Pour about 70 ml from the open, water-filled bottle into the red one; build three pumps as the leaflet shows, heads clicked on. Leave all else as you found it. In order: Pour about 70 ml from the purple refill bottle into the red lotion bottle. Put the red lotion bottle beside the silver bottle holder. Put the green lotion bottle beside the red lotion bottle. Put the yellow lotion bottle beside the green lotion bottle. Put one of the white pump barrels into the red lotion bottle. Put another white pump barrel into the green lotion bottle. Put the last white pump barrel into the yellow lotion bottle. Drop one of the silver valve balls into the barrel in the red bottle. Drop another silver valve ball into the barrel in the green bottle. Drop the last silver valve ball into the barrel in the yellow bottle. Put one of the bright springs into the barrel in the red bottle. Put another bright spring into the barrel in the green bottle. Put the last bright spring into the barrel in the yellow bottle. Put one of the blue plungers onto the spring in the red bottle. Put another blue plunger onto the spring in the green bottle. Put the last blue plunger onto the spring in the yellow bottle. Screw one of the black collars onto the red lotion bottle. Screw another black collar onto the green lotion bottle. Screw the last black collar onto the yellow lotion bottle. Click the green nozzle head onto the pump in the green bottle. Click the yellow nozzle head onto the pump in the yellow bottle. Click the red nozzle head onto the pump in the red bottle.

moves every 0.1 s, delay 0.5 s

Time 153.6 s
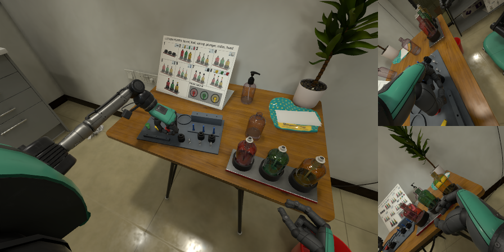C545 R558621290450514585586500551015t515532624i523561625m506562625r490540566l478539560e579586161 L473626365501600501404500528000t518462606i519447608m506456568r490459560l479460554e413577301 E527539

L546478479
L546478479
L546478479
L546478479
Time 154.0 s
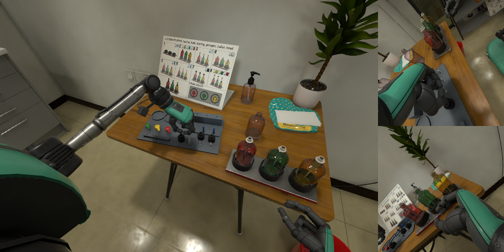C545 R558621290450514585586500551015t515532624i523561625m506562625r490540566l478539560e579586161 L490618358500600501404500527000t518462606i519447608m506456568r490459560l479460554e416578302 E527539

L546479479
L547481478
L548485478
L549489478
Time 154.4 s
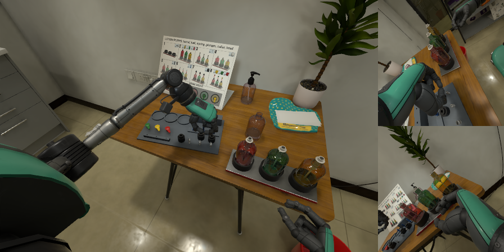C545 R558621290450514585586500551015t515532624i523561625m506562625r490540566l478539560e579586161 L509609349500600501404500527000t518462606i519447608m506456568r490459560l479460554e424579305 E527539

L549493478
L550496478
L550497478
L550497477i500503499r500499500
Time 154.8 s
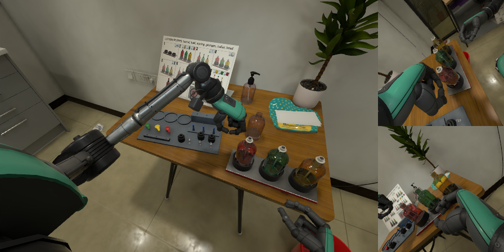C545 R558621290450514585586500551015t515532624i523561625m506562625r490540566l478539560e579586161 L529600340500600500404500527000t518462606i519447608m506456568r490459560l479460554e437580309 E527539

L549497477501499500500m500500499r500499499
L549497478t501497499i501504498m500500498l500499499
L547497479t501496499r500499498
L542497481m500500498l500499498
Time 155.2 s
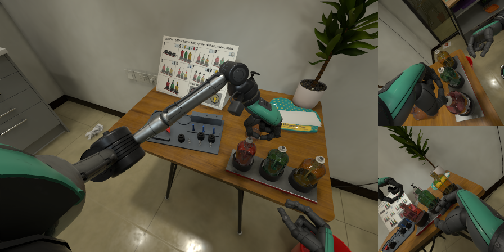C545 R558621290450514585586500551015t515532624i523561625m506562625r490540566l478539560e579586161 L549598331500600500404500527000t518462606i519447608m506456568r490459560l479460554e453579310 E527539

L534498485t500496498r499499498
L524501490
L515506494
L507508496i500503498
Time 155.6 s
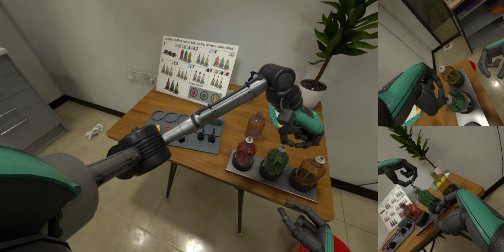C545 R558621290450514585586500551015t515532624i523561625m506562625r490540566l478539560e579586161 L570596321500600500404500527000t518463606i519447608m506456566r490459560l479459554e470576309 E527539

L502505499t500497499i500502499m500500501r500500501l500501501
Lm500500502r500501502
Ll501501502
Lm500500502
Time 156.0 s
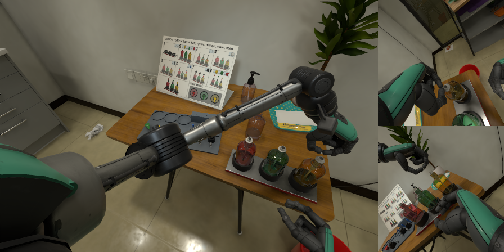C545 R558621290450514585586500551015t515532624i523561625m506562625r490540566l478539560e578586161 L583596315500600500404500527000t518463607i519447608m506456565r490458558l478459552e482572306 E527539

L501501500
L502504501
L502506502500501499500
L501506501
